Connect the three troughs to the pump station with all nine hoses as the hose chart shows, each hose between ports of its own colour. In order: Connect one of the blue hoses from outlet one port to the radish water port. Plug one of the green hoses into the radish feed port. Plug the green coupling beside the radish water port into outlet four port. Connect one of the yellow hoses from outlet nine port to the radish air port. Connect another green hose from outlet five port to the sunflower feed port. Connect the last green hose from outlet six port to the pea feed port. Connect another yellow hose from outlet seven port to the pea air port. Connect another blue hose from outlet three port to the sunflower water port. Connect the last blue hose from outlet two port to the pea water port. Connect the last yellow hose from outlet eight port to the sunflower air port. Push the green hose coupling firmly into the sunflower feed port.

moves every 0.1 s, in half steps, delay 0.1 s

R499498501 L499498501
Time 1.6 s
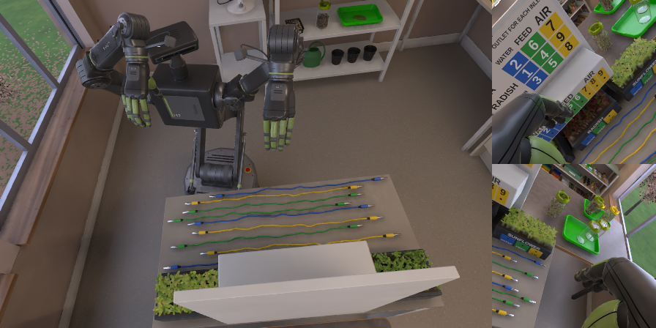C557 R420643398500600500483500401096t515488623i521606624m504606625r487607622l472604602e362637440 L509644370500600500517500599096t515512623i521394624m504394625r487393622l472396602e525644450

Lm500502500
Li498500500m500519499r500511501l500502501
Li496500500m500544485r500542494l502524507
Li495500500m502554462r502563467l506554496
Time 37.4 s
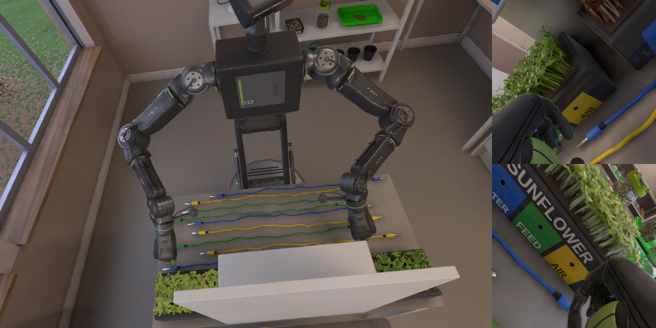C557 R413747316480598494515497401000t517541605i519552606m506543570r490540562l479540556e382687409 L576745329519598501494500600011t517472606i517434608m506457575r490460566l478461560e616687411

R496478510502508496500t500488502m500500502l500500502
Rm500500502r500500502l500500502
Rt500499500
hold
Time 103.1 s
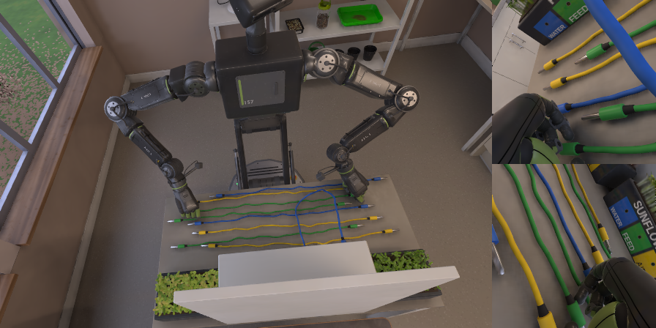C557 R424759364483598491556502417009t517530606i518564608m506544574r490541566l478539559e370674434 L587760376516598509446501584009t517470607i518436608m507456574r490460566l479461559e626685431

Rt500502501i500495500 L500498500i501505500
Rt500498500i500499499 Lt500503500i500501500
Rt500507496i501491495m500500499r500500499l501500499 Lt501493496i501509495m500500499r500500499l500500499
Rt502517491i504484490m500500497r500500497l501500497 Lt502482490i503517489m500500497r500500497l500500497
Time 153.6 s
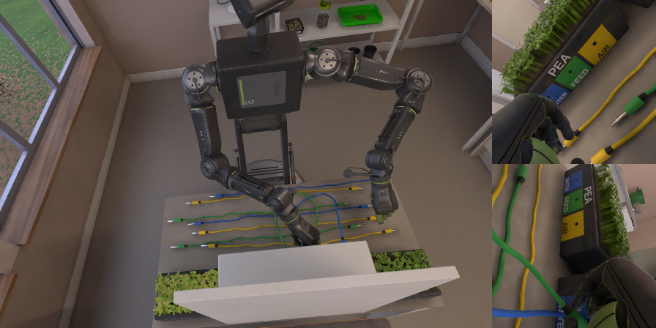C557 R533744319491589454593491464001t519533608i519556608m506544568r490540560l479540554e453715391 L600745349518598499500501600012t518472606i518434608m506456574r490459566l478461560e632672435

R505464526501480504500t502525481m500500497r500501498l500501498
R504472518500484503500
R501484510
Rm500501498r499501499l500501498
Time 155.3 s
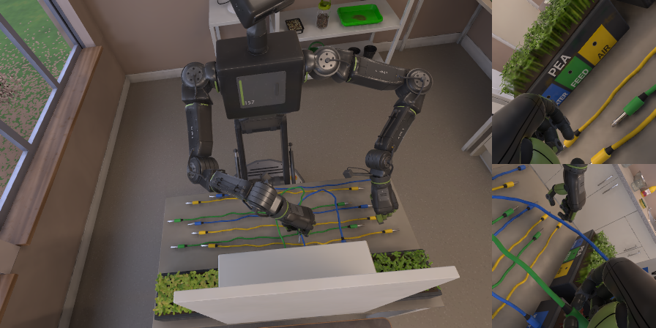C557 R526709322504597474599499511001t519534607i518557608m506545563r490543556l478542550e448693373 L600745349518598499500501600012t518472606i518434608m506456574r490459566l478461560e632672435

R497496497503500500500
hold
Rt501518487i504483489
R499498499
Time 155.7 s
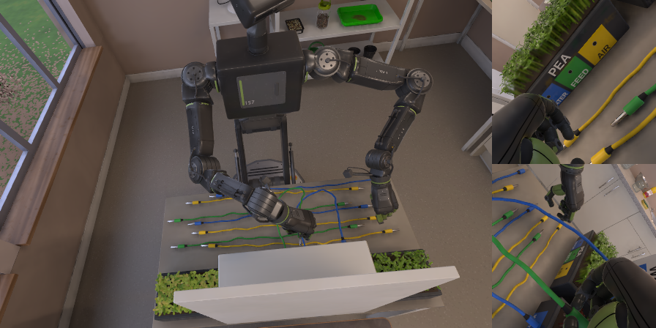C557 R526709321504597477599499511001t519534607i518557608m506545563r490543556l478542550e450691372 L600745350518598499500501600012t518472606i518434608m506456574r490459566l478461560e632672435

R504498493
R510498488
R507496485
R500496486
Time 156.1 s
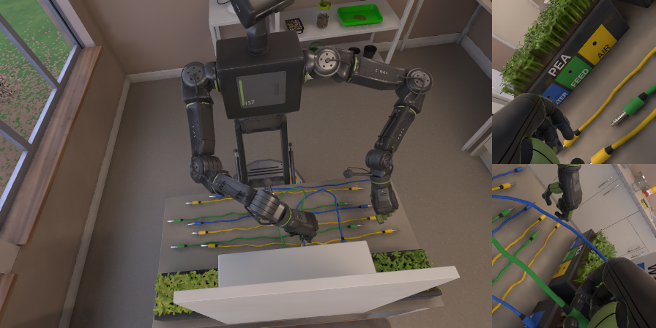C557 R528709318503597477599499511001t519534607i518557608m506545563r490543556l478542550e452689372 L600745349518598499500501600012t518472606i518434608m506456574r490459566l478461560e632672435

R497496489
R496496490
R496496490
R497496491497500500500
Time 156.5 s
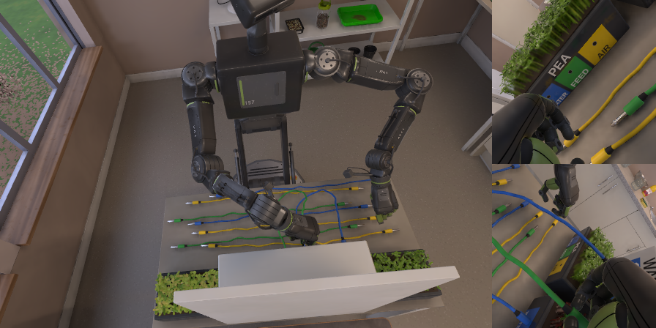C557 R528709315503597477599499511001t519534607i518557608m506545563r490543556l478542550e453687371 L600745349518598499500501600012t518472606i518434608m506456574r490459566l478461560e632672435

R496492496484502498500
R493488501472504496500
R490486504466504496500
R490486501466504496500
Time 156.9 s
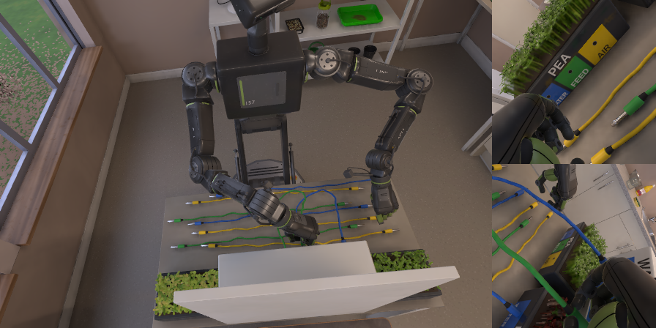C557 R528707314504593464600499510001t519534607i518557609m506545563r490543556l478542550e451689372 L600745349518598500500501600012t518472606i518434608m506456574r490459566l478461560e632672435

R493490496466506496500
R496494493468506498500
R499496493480502499500
R497496489493500498500
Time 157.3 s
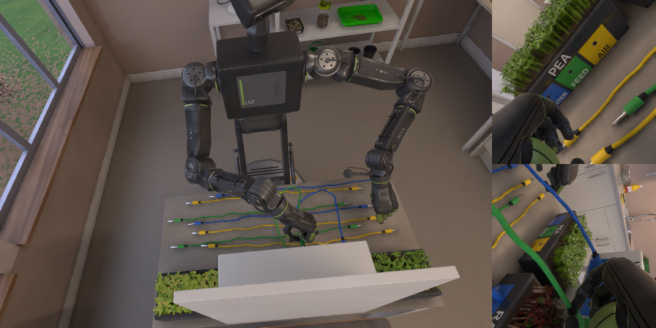C557 R527706312504582443600499507001t518534606i518557609m506545563r490543556l478542550e445695375 L600745350518598499500501600012t518472606i518434608m506456574r490459566l478461560e632672435

R498494486
R498494486
R496494490
hold
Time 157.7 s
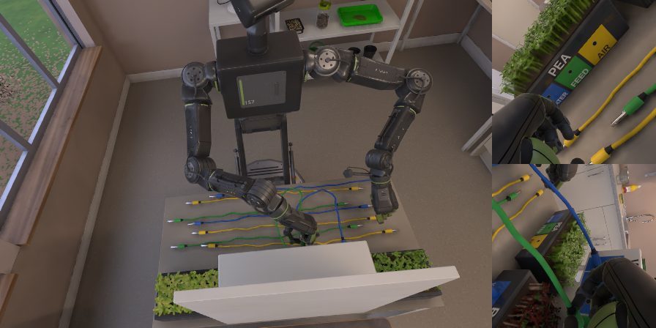C557 R527706311505582443600499507002t519534606i518557609m506545563r490543556l478542550e445695375 L600745350518598499500501600012t518472606i518434608m506456574r490459566l478461560e632672435

hold
R496494501t499514492i503486491
R496496510497502500500t500505498i501495498
R495500521492500500500t500499500i500501500
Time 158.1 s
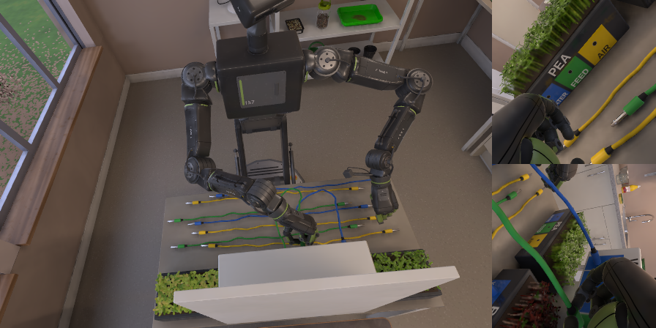C557 R527706310505581442600499507002t519534606i518557609m506545563r490543556l478542550e445695375 L600745349518598499500501600012t518472606i518434608m506456574r490459566l478461560e632672435

R495502532484500498500t501497500i499503500
R496502528487500498500t501495499i499505499
R498500513t500495501i499508499m500499505r500498504l500498504
Rt499497500i500505499m500498507r500499503l500499503
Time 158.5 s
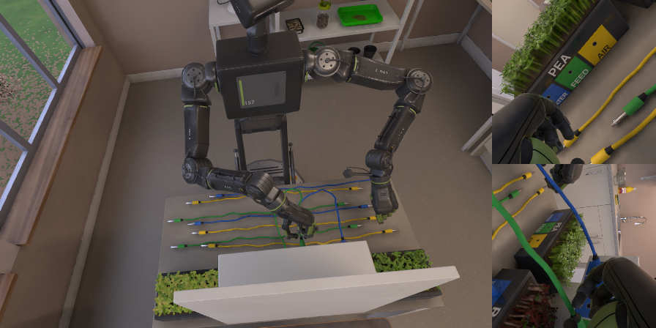C557 R526706315506576435600498507008t519530606i518562609m506544563r490543556l478542551e442699377 L600745350518598499500501600012t518472606i518434608m506456574r490459566l478461560e632672435

Ri500502499m500499507r500498506l501498505
Rt499500500m500500506r500499504l500499503
Rt499505500i500495500m500501505r500499506l501499506
Rr500499504
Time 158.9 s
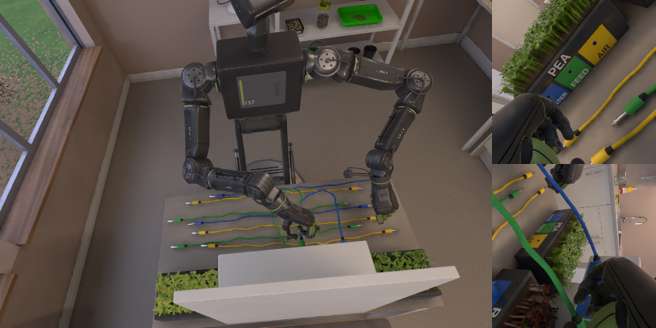C557 R527706314506576435600499507010t518528607i518565608m506543572r490541562l478539556e442699377 L600745349518598500500500600012t518472606i518434608m506456574r490459566l478461560e632672435

Ri501495500
Rt500502500i501495500
R497498500i501495500
Rt500502500i500495500
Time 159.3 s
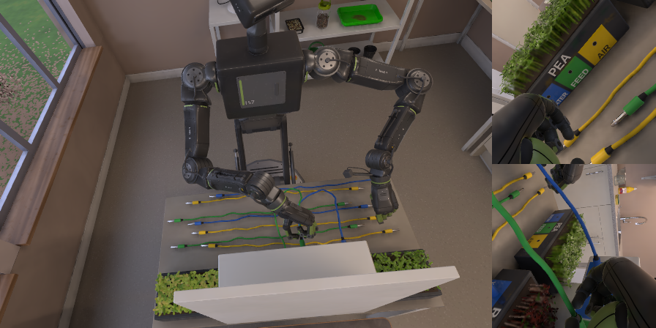C557 R527706315506576435600498507002t517534607i519558608m506544574r490540566l479539560e442699377 L600745350518598499500501600012t518472606i518434608m506456574r490459566l478461560e632672435

Rt500503500i500495500
Rt500503500i500495500
Rt500499499i500499499
Rt501509495i502490494m500500499r500500499l500500498
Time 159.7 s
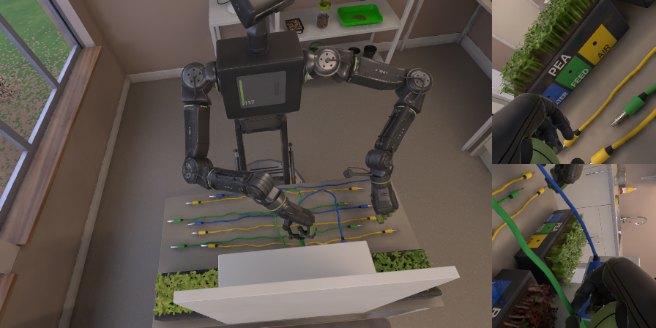C557 R527706315506576435600498507000t517535607i519554609m506544574r490540566l479539560e442699377 L600745350518598499500501600012t518472606i518434608m506456574r490459566l478461560e632672435

Rt502519488i504482487m500500497r500500497
Rt504525483i506477481l501500497
Rt503523485i505478483m500500497r500500497
Rt502519487i504481486m500500497r500500497l501500497
R497498500t502515491i503485490m500500497r500500497
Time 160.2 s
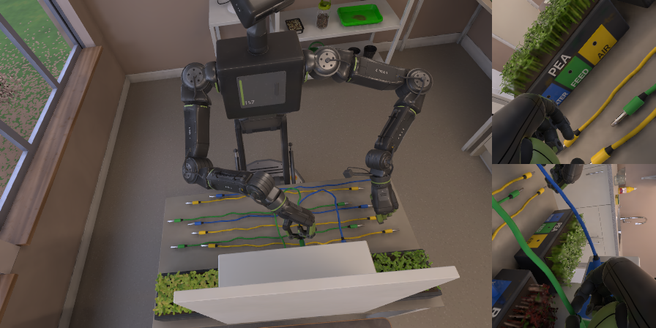C557 R527706314506576435600498507000t518536607i519554609m507544571r490540563l479539557e442699377 L600745350518598499500501600012t518472606i518434608m506456574r490459566l478461560e632672435

R497498494t501513493i502487492m500500497r500500497l500500498
R496498490t502514492i503486491m500500497r500501497l500500498
R493498481t502516490i503484489m500500497l500500498
R495496474t502519489i503482487m500500497r500501498l500501498
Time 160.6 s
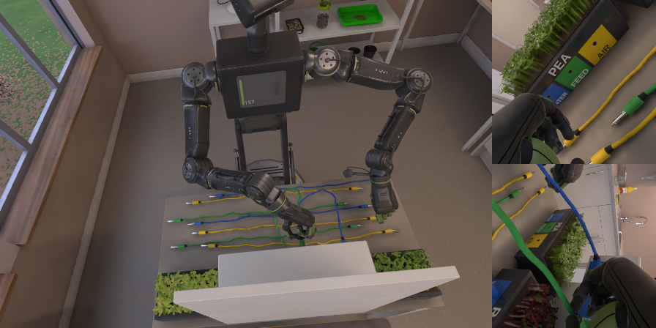C557 R527706314506576436600499507000t518536606i519553608m507544567r490540559l479539554e442699377 L600745350518598499500501600012t518472606i518434608m506456574r490459566l478461560e632672435

R495496469t502520488i504481486m500500497
R494496467t503522486i505479484m500501498r499501499l500501499
R494494470t503524484i505477482l500501499
R494494473m500501499r500501499
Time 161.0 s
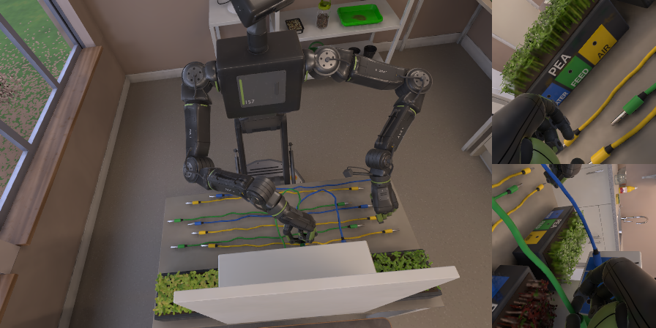C557 R527707311506577436600499507000t518537605i519553607m507544563r490541557l479540552e443697376 L600745350518598499500501600012t518472606i518434608m506456574r490459566l478461560e631672434

Rr500501499l500501499
Rt503523486i505478484r500502499
hold
hold
R495494491t502521488i504480486m500500501r500500501l500500501
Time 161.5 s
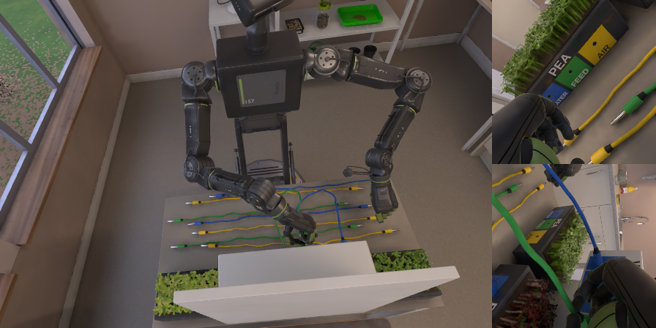C557 R527707310506577436600499508000t518537604i519553607m507545562r490543556l478542551e444697376 L600745350518598499500501600012t518472606i518434608m506456574r490459566l478461560e631672434

R497494506t501510496i502492495m500499505r500499502
R497486514t500497501i499507500m500498510r500498505l501498504
R497476520t499491503i498513501r500498508l501497507
R496458531t499489503i498513500
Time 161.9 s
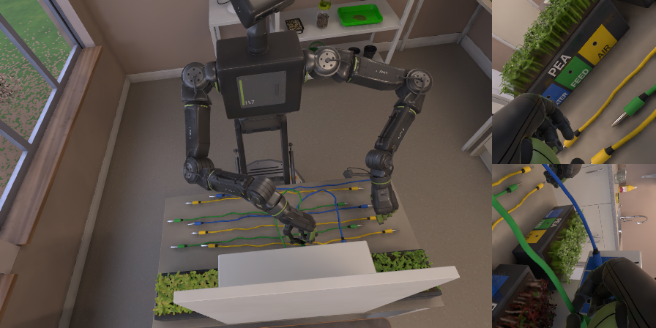C557 R527706311505576435600499507000t518537605i519555607m507544568r490542558l478541553e443698376 L600746349518598500500500600012t518472606i518434608m506456574r490459566l478461560e632672434

R492448538500500500500t499493501i499508500m500500502r500499505
R469446540506506500500t500498499i500502500m500500502r500500502l500500502e469470485
R442452541511514500500i500499500r500500501e449468487
R418458542516518499500
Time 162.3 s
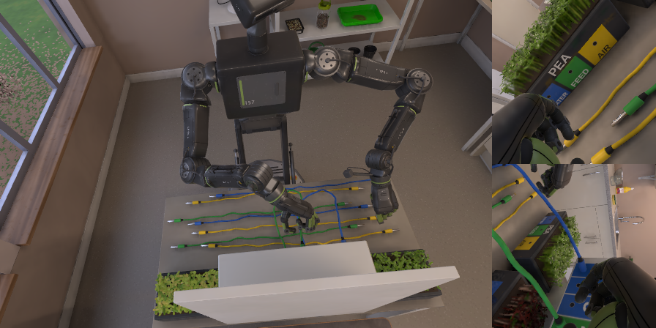C557 R524697318504577436600498505013t517527607i517567608m507543573r490540566l479539559e439695375 L600745350518598499500501600012t518472606i518434608m506456574r490459566l478461560e632672435

R408466543518522499500
R401476541518526499500
R399484536520528498500
R397494531518530496500
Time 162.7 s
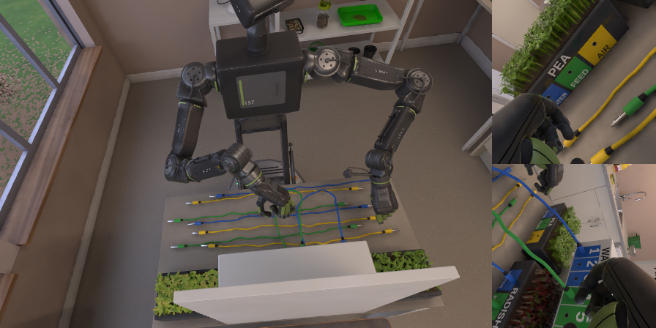C557 R505690327496584446599498489012t517527607i517566608m507543574r490540566l478539560e426692376 L600745349518598499500501600012t518472606i518434608m506456574r490459566l478461560e632672435

R397504526517534495500
R398514520517536495500
R399520516516534493500
R405522513513534493500
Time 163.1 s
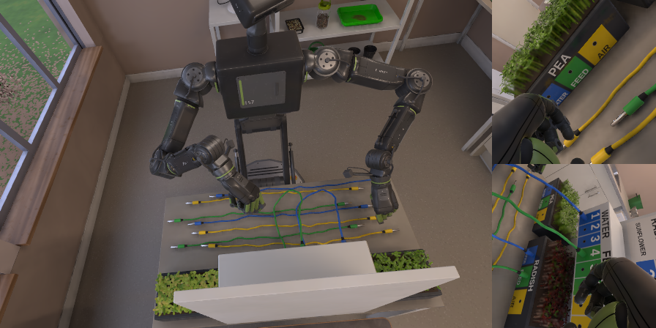C557 R483691333488590459594497465012t517527607i517566608m507543574r490540566l478539560e412694383 L600745350518598499500501600012t518472606i518434608m506456574r490459566l478461560e632672435

R408526510513536493500
R409528509513536493500
R412530509511534495500
R418534509509534495500e460512554
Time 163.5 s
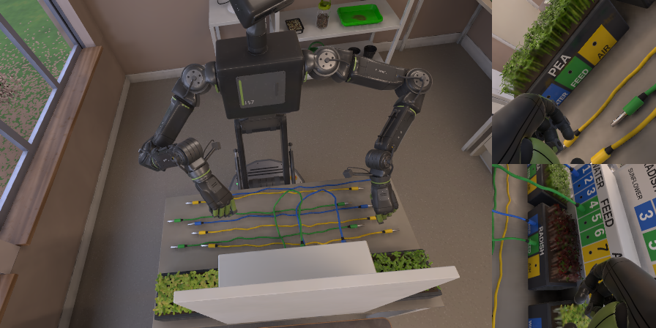C557 R463697335484595472581496442012t517527607i517566608m507543574r490540566l478539560e399696394 L600745350518598499500501600012t518472606i518434608m506456574r490459566l478461560e632672435

R423538507509536495500
R430540508509536495500
R436544508507536493500
R447550509506536494500
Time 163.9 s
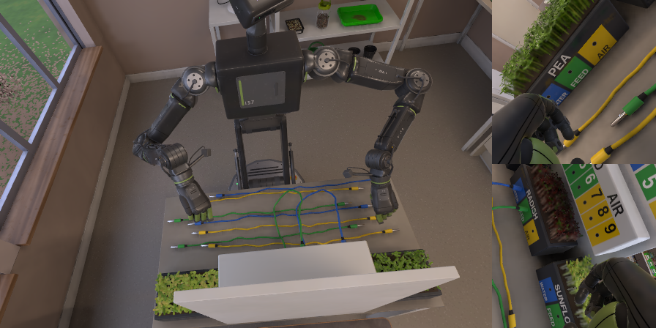C557 R446705337483597483563498422012t517527607i517566608m507543574r490540566l478539560e391698406 L600745350518598499500501600012t518472606i518434608m506456574r490459566l478461560e632672435

R457554510504538496500
R473562509501538499500
R484568509500536500500
R496574510500534500500
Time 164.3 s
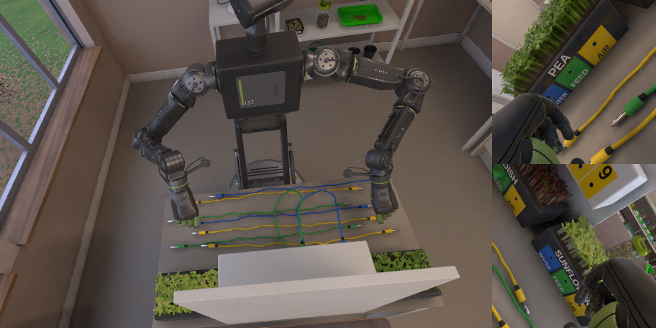C557 R437718339483598491538499408012t517527607i517566608m507543574r490540566l478539560e388702416 L600745350518598499500501600012t518472606i518434608m506456574r490459566l478461560e632672435

R498578510500534500500
R500574508499528499500
R501568507497522500500
R500554506499514501500
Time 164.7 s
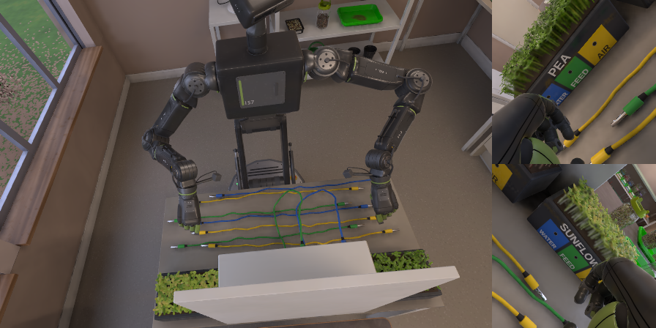C557 R436734340483598496515498401012t517527607i517566608m507543574r490540566l478539560e393710422 L600745349518598499500501600012t518472606i518434608m506456574r490459566l478461560e632672435

R498540504500506500500
R500520503500502500500
hold
R499498501
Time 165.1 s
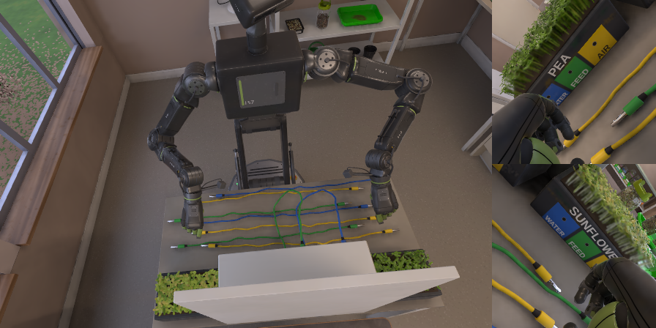C557 R436743341482598497508498400012t517527607i517566608m507543574r490540566l478539560e395713425 L600745349518598499500501600012t518472606i518434608m506456574r490459566l478461560e632672435

hold
R499502501500502500500 L499500501500502500500
R501518501500510500500 L499514501499510499500
R504534502497518500500 L499530501497522500500
R507544502497520500500 L499544501497528500500
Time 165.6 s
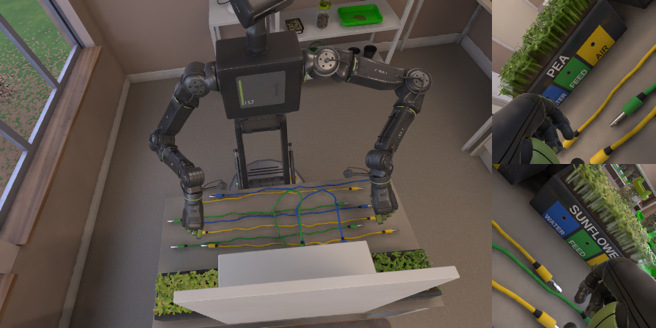C557 R436745341482598497505498400012t517527607i517566608m507543574r490540566l478539560e397714425 L600747349518598499503501600012t518472606i518434608m506456574r490459566l478461560e632672435

R504548502497516500500 L497548503497526500500
R501542501497510500500 L496544501500516500500e496510493
R500534503 L499538501500506500500e495510489
R499526501 L499526499
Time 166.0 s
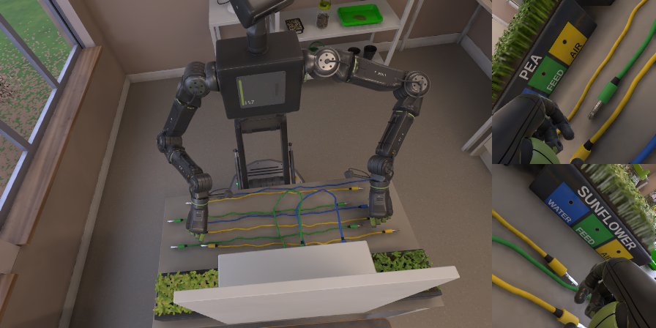C557 R438755341482598498493496400012t517527607i517566608m507543574r490540566l478539560e402719428 L599757349518598495520502598012t518472606i518434608m506456574r490459566l478461560e631675434

R499518501 L499518501
R499506501500500500500
L498502504i499499501
R499502501t500501500
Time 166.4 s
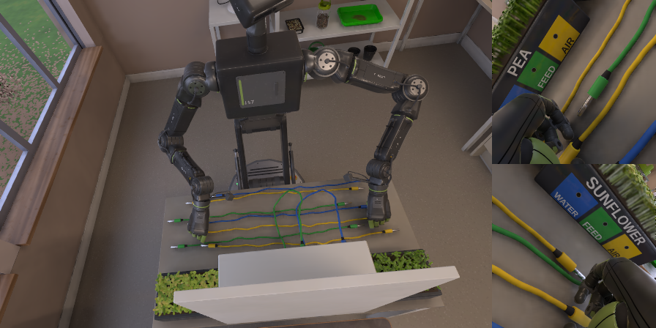C557 R438759341482598498493496400012t517527607i517566608m507543574r490540566l478539560e403720429 L599761349517598494521502598012t517472606i518435607m506456574r490459566l478461560e630676433

hold
Lt500500501
hold
hold
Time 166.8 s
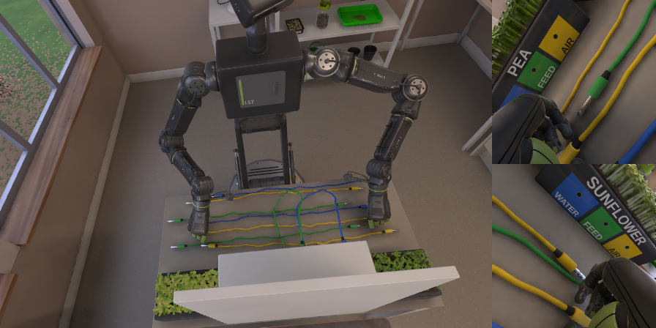C557 R438759341482598498493496400012t517528607i517566608m507543574r490540566l478539560e403720429 L599761349517598494521503598012t517472606i517434607m506456574r490459566l478461560e630676433

Rt500500499
R499500501t500505499i500495500 Lt500495500i500504501
R499496501t500505500 L500498503
R499494501i501495500 L500494503i501505500
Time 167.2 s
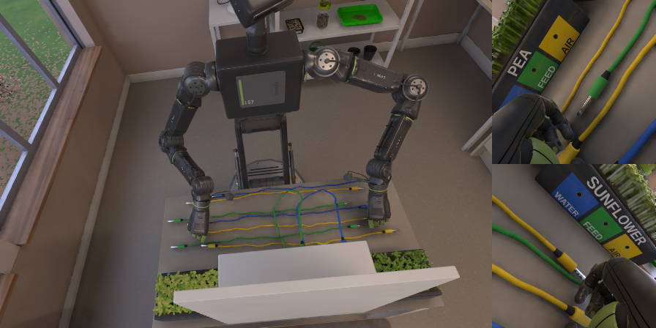C557 R438759341482598498493497400010t517528606i517565608m507543574r490540566l478539560e403720428 L599761349517598494521503598011t517471606i517435608m506456574r490459566l478461560e630676433

R497494500i501495500 L500494503i501505500
Ri500495500 Li501505500
Rt500502500i500495500 Lt501502500i500501500
Rt500501500i500499500 Lt501495497i501505496m500500499r500500499l501500498
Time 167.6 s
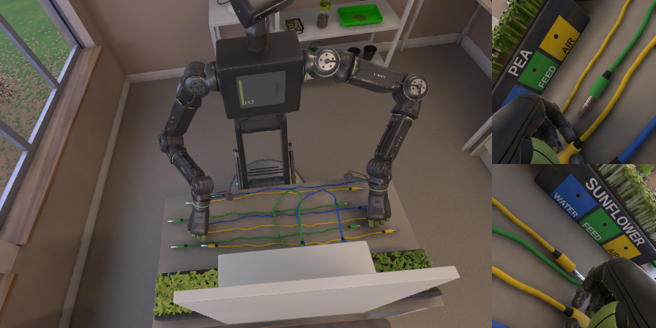C557 R438759341482598498493496400003t517533607i518559608m507543574r490540566l478539560e403720428 L599760349517598494521502598004t517467607i518441608m506456574r490459566l478461560e630676433

Rt501506497i501493496m500500499r500500499l501500499 Lt502488493i502511492m500500497r500500497
Rt502513493i503487492m500500497r500500497l501500497 L499496501t502483491i503515491l501500497
R499488501500498500500t502518489i504483488 L499488501m500500497r500500497
R500474503501496501500i504483488m500500497r500500497l501500497 L499480501499498499500t501484492i503515492m500500497r500500497l500500497
